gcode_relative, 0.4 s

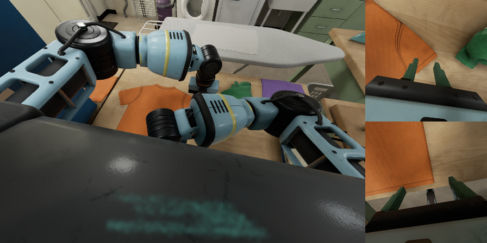R 255 80 864, -3 2 -100, -1 -100 -2, 110. L 514 0 857, 0 0 -100, -1 -100 0, 40. Base. Head 11 63. Camera 163 13 1320, 45 9 -89, 20 -98 0

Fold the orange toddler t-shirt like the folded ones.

T1 G91 G1 X-3.6 Y-0.5 Z-5.4 A-1.2 B-1.3 C0.6 S110.0
